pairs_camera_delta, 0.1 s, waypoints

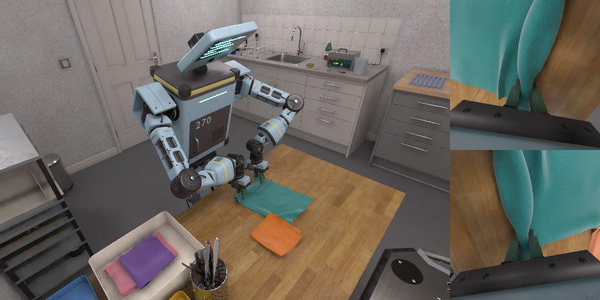R 87 236 1259, 19 88 43, 75 15 -65, 15. L 193 167 1359, 19 88 43, -75 -15 65, 19. Base. Camera 1651, -4 -84 -54

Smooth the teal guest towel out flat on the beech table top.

R: position x=+0 y=+0 z=-1 rotation rx=+0.3 ry=-0.4 rz=+0.7 grip=-3 | L: position x=+0 y=+0 z=+0 rotation rx=+0.5 ry=-0.2 rz=+0.4 grip=-2 | base forward=+0 left=+0 turn_left=+0.0
